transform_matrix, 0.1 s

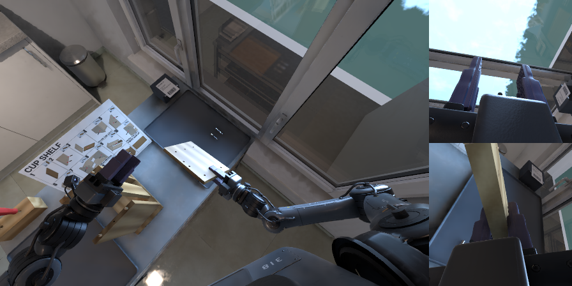R 338 -66 197, 86 41 -30, 49 -52 70, 20. L 404 132 484, 50 -87 0, 0 0 -100, 47. Base. Camera 209 -21 946, 30 -13 -94, -40 -92 0
right matrix: -0.133 0.491 0.861 0.338 0.746 -0.522 0.414 -0.066 0.653 0.697 -0.297 0.197; gripper: 0.020
left matrix: -0.866 0.001 0.500 0.404 -0.500 0.004 -0.866 0.132 -0.003 -1.000 -0.003 0.484; gripper: 0.047
base: 0.000 0.000 0.000

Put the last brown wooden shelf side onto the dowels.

right matrix: -0.054 0.535 0.843 0.347 0.675 -0.603 0.425 -0.060 0.736 0.592 -0.329 0.216; gripper: 0.000
